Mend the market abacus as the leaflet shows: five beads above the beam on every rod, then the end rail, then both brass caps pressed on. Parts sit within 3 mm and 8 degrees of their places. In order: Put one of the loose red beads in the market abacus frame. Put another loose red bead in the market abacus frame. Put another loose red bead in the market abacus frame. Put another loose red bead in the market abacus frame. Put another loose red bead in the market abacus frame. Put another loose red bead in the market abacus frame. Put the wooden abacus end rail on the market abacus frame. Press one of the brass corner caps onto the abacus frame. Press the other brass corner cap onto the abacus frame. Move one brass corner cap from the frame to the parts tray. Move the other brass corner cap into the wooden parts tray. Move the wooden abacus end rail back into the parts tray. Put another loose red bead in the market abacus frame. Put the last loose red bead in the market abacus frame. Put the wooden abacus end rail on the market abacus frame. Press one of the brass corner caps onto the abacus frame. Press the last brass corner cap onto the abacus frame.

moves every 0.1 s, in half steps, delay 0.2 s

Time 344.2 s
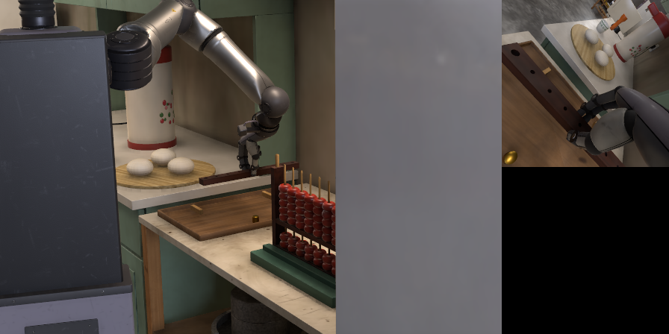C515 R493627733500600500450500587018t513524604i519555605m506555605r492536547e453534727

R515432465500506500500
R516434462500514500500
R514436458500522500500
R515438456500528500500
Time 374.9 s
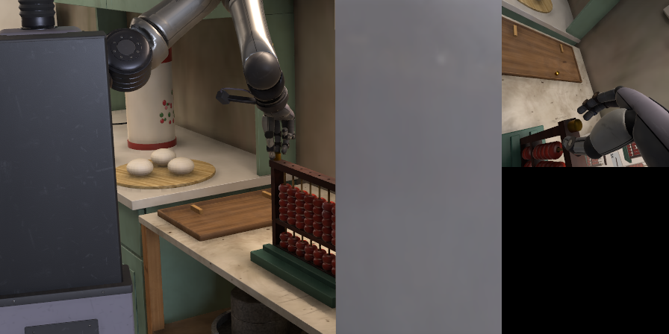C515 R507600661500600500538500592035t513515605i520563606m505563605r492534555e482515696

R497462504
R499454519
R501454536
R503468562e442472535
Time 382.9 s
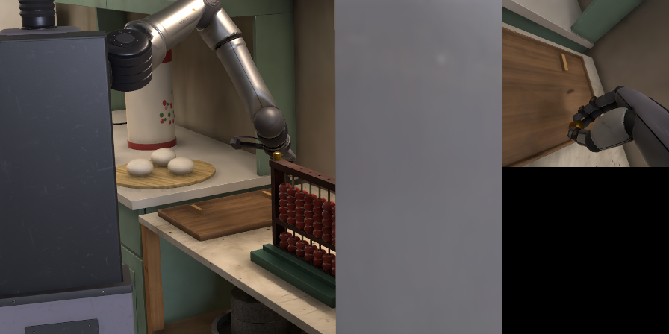C515 R511636727500600500538500592008t513528604i519547605m505549605r492536547e467530719

R512394455t500513496i499493498m500493497
R513398448
R513404439t501513496
R512410433
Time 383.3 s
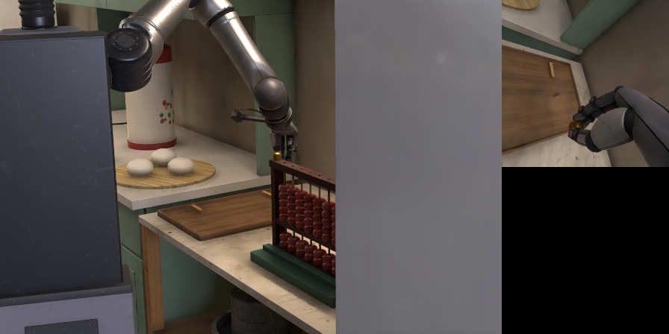C515 R512619722500600500538500592007t513528604i520547605m505549605r492537546e462518717

R513416427500504500500
R515422422500506500500
R517430416500514500500
R518436411500520500500
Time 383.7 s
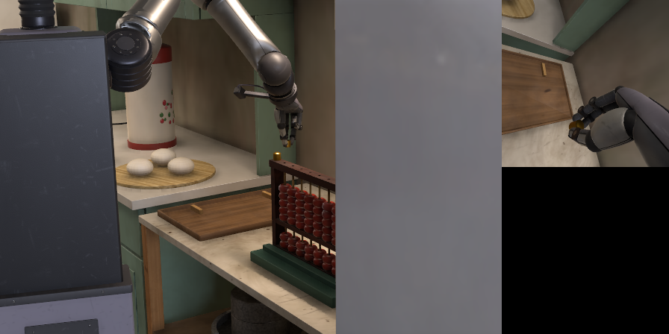C515 R515605712500600500538500592007t513528604i520547605m505549605r492537546e459511713

R520446406498524501500
R523454402498526501500
R523464399500526500500
R524472397500528500500
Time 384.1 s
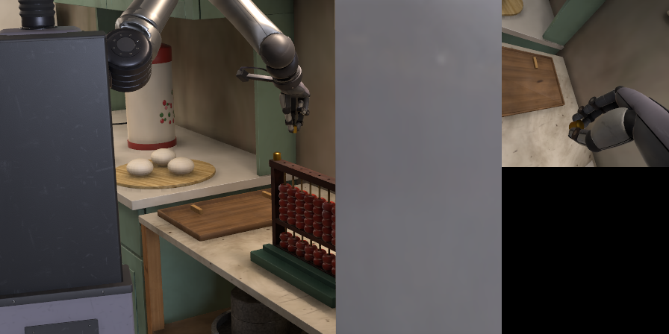C515 R518595699500600500546500589007t513528604i520547605m505549605r492537546e459507709

R523480395500528500500
R525484394500528500500
R524488392500526500500
R523490390500526500500
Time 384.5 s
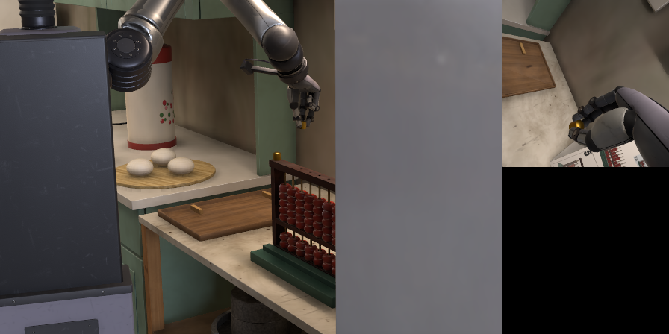C515 R522590683500600500559500581007t513528604i520547605m505549605r492537546e465507705

R523492390498526501500
R523492390498528501500
R523494390497528499500
R522494391499528498500
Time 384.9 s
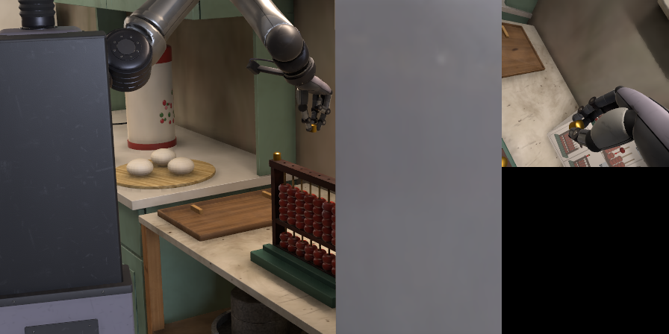C515 R526588666500600501570500572007t513528604i520547605m505549605r492537546e474509699

R522496391499528498500
R519498390500526500500e564558459
R519500390500526500500t502512496i499493497e569580463
R519500390498526501500e571600462
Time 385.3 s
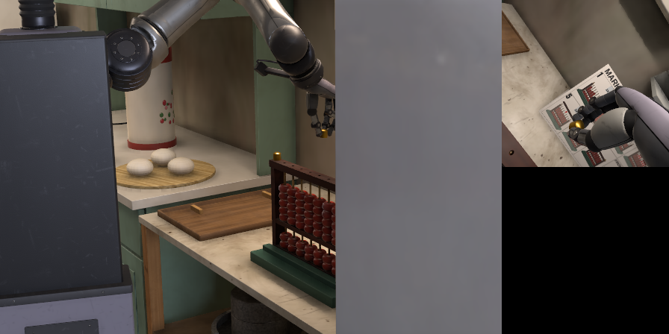C515 R530587649500600501580500560007t513528604i520547605m505549605r492537546e483513692

R520500392499520498500e570614452
R518500393499514498500e565624438
R515500397
R512504403
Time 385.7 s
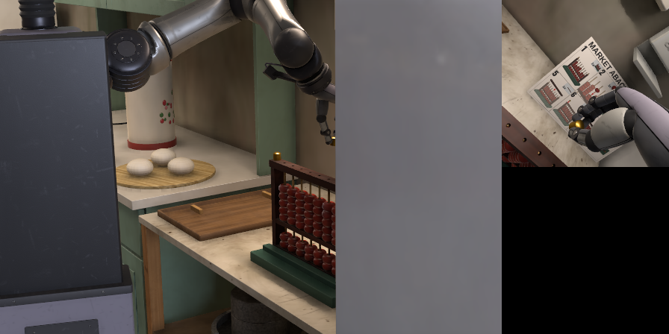C515 R534588632499600501587500549007t513528604i520546605m505548605r492537546e494527686

R509516418
R506530438
R502538461
R499540480
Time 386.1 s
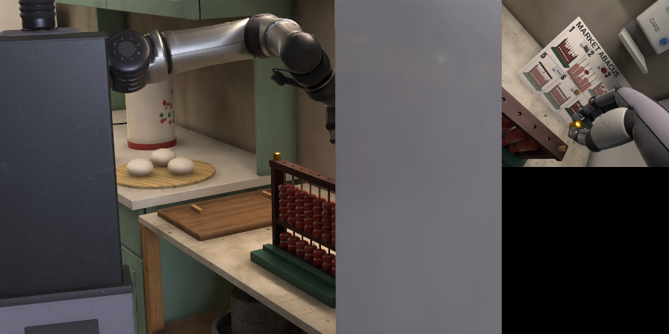C515 R537588616500600501589500546006t513528604i520546605m505548605r492537546e502545674

R498534492
R497526499
hold
R498506501
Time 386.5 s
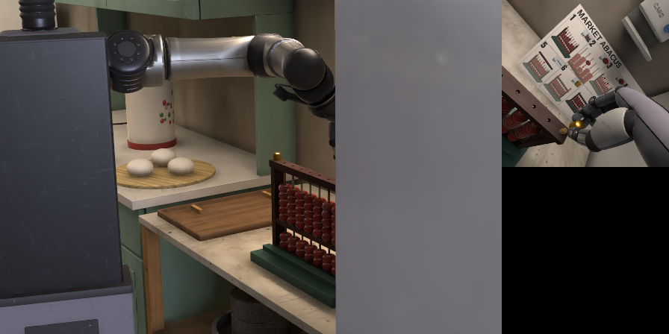C515 R537594611500600501589500546006t513528604i520546605m505548605r492537546e503552669

hold
hold
hold
hold
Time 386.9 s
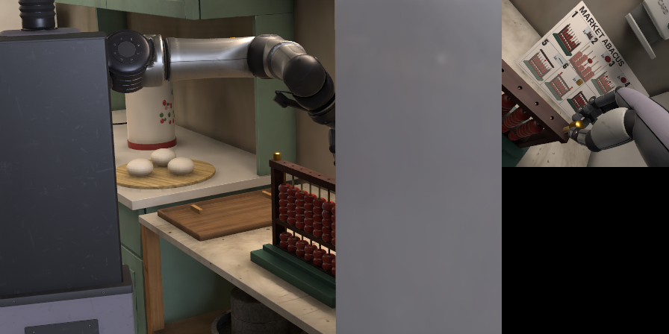C515 R537597611500600501589500546006t513528604i520546605m505548605r492537546e503553669

R496498502
R495498503t503513496
hold
hold
Rt501508498i498495498m500495498
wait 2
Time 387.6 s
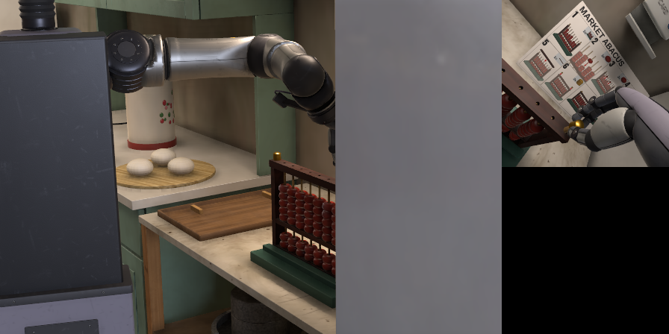C515 R537597611500600500589500546006t514528604i521547605m505548605r492537546e503553669

Rt501509497m500496498
R498500501
R498502501
hold
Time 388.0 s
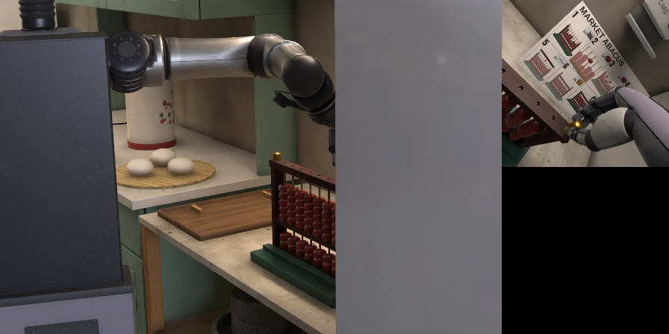C515 R537597611500600501589500546007t514527605i520547605m505548605r492537546e503553669

R496504502
Rt500510497
Rm500495498
Rt500511497
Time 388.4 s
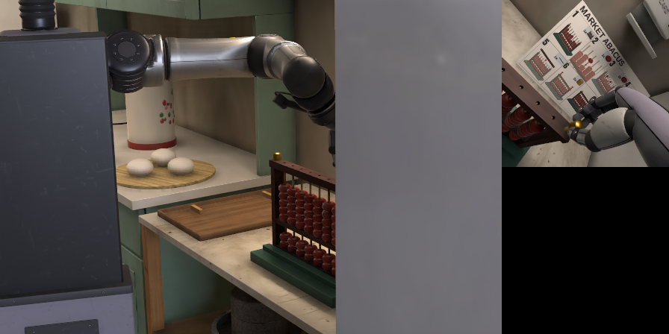C515 R537597611500600501589500546007t514527604i520547605m505548605r492537546e503553669

Ri499494498
hold
Rt501511496
Rm500494497
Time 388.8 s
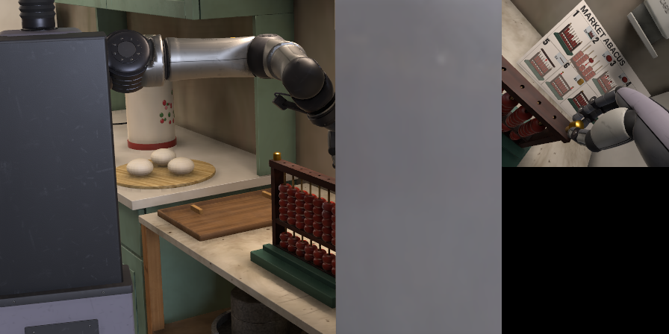C515 R537598611500600501589500546007t513528604i520547605m505548605r492537546e503553669

Rt501512496
Ri498493497
R498500501
hold
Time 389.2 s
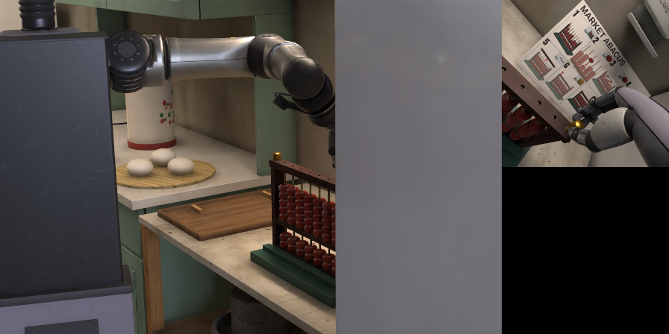C515 R537598611500600501589500546007t514528604i520547605m506548605r492537546e503553669

R496502502t501513496
R496504500
hold
R496504502
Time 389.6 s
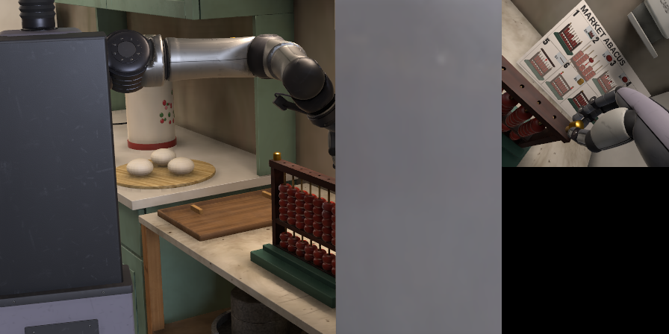C515 R537598611500600500589500546007t513528604i520547605m506548605r492537546e503553669

hold
R498504501
hold
R498502501
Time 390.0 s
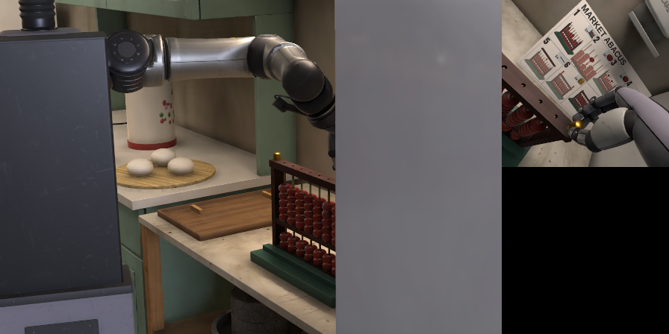C515 R537599611500600500589500546007t513528604i520547605m506548605r492537546e503553669

hold
hold
hold
R496500502t502518493i498491496m499490495
R496502502t503519493
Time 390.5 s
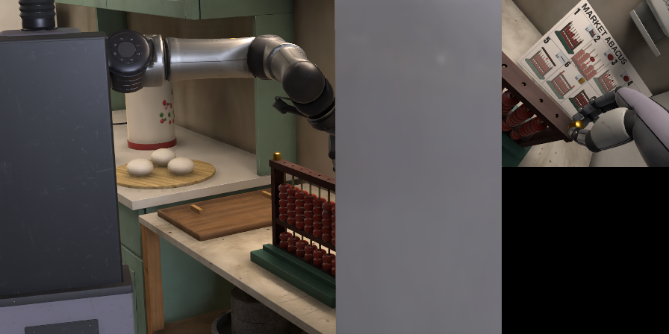C515 R537599611500600501589500546007t513528604i520547605m506548605r492537546e503553669

R496504502
R498506501
R498508501
R496510500
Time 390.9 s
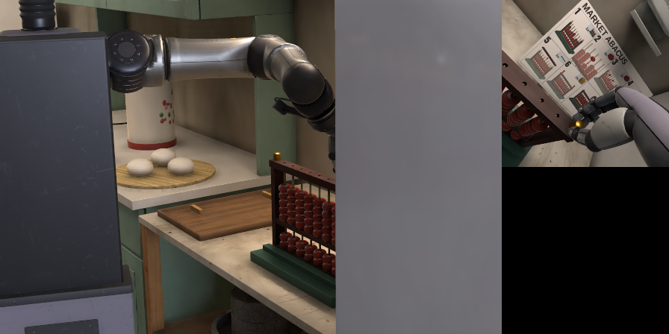C515 R537600611500600500589500546006t514528604i520547605m506548605r492537546e503553669

R496508500t501516494i498492497m499491495
R496508500t501513496i499493498m499492497
R496510500t501515495i498492497m499491496
Rt502517493i498491496m499490495
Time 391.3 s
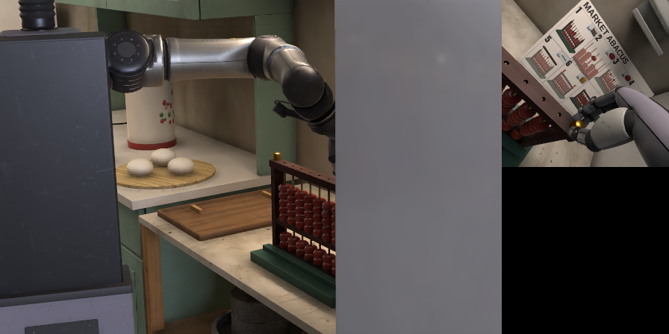C515 R537601611500600500589499546006t514528604i520547605m505548605r492537546e503553669

R497512499t502519493i498490496
Rm500489495
R497510499t502518493
hold
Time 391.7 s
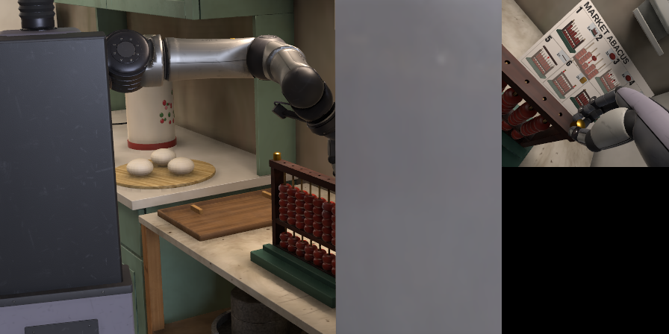C515 R537601611501600500589499546006t514529604i520547605m505548605r492537546e503553669

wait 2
R496506502t500513495i497493497m499492496
R496502502t499510497i498494498m499493497
R496500502t499507498i498496499m499495498
R496498502t499506499i499497499
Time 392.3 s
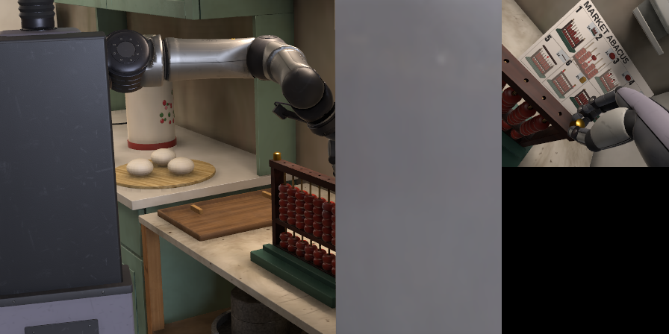C515 R537601610501600500589499546006t515529604i520547605m506548605r492537546e503554669

R496496502t499505499m500496499r500499501
R496494500t499504499i500498499m500497499r500499502
R496494500
R496492500t500503499m500498499r500499502
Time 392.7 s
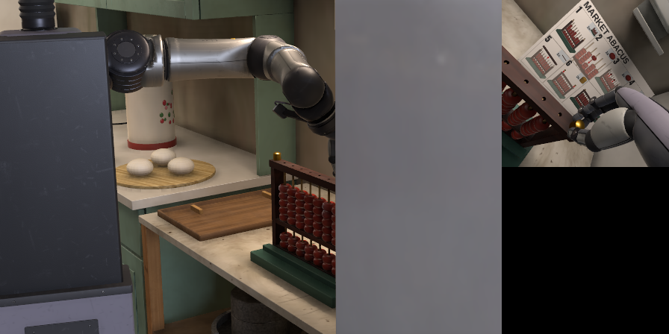C515 R537601611500600500589499546008t514527605i520547605m505548605r492536547e503553669

R496492502r500499502
R496492502r500499502
R496492502i499498499r500500502
hold
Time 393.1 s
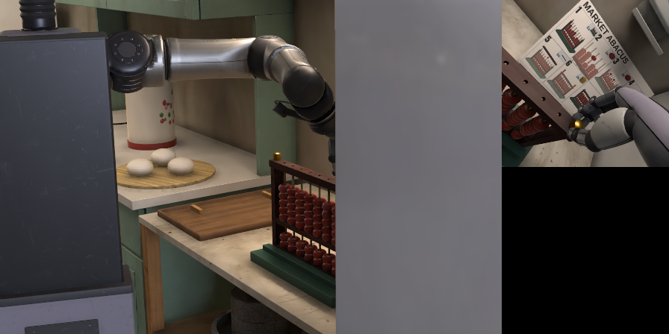C515 R537601610500600501589500546009t514527604i520548605m506549606r492535549e503553669

Rt499502500
Rr500500501
hold
Rt500503499m500498499
Rt500502499i500498500
Rt500501500i500499500m500499500
Rt500499500i500501500m500501500
Rt500498500i500502500m500502500
Rt500496500i500503500m500503500
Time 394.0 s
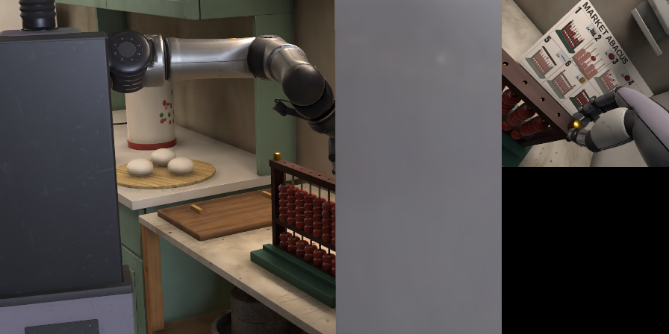C515 R537600610500600500589500546011t513526605i520549606m506550606r492535552e503553669

Rt500495500i500504500m500504500
Rt500489500i500512500m500512500r500499502
Rt500483499i500519499m500519499r500499503
Rt500477499i500525499m500524499
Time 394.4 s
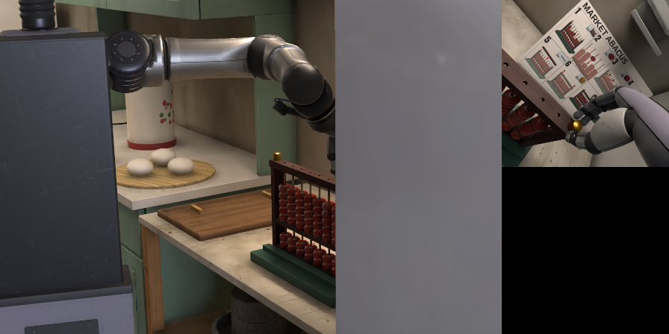C515 R537600610500600500589500546019t513522605i520553606m506553606r492535552e503553669

Rt500475498i499524500m500526499r500500502
Rt500481499i499517500m500520500
hold
Ri500505499
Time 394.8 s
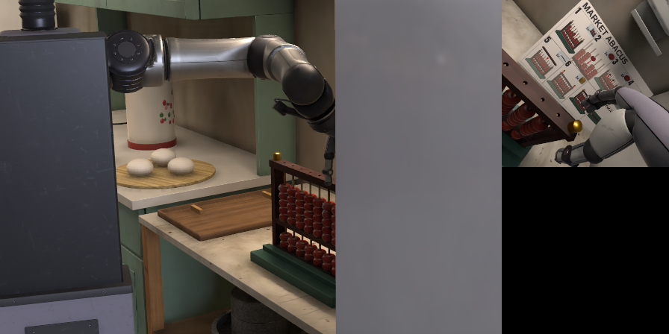C515 R537600610500600500589500546073t513496604i520582606m506582606r492534555e503553669

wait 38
R496492502
R496486502
R496476502
R496470502
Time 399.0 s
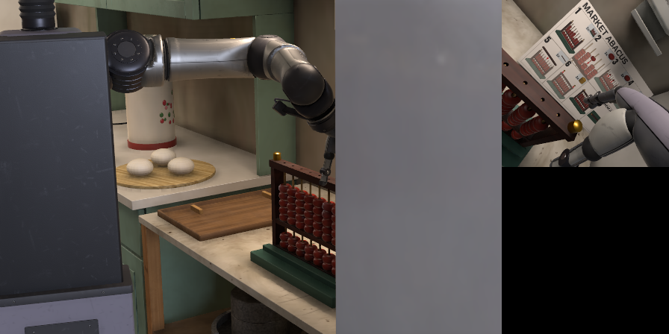C515 R537600610500600501589500546080t513489603i520587605m506589606r492534555e503553669

R496464502
R496456502
R496448502
R496440505
